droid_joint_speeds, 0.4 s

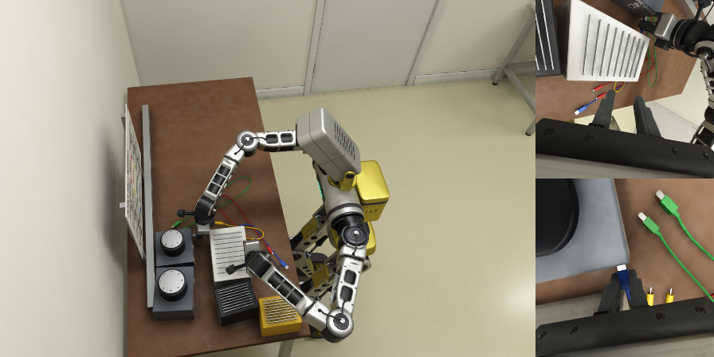R joints 92 7 -110 62 -88 68 -124, 564 -27 61, 17 0 -99, 1 -100 0, 14. L joints 90 69 -80 117 -62 66 -131, 397 160 234, 10 -64 -76, 2 -77 64, 30. Torso joints 407. Base. Camera 508 894 1704, -13 -57 -81, -99 16 5

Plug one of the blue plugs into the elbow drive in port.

[-0.02, -0.12, 0.02, -0.12, 0.01, 0.03, 0.01, 1.00, 0.00, 0.05, 0.02, -0.02, 0.04, 0.04, -0.06, 0.73, 0.000, 0.000, 0.000, 0.000]
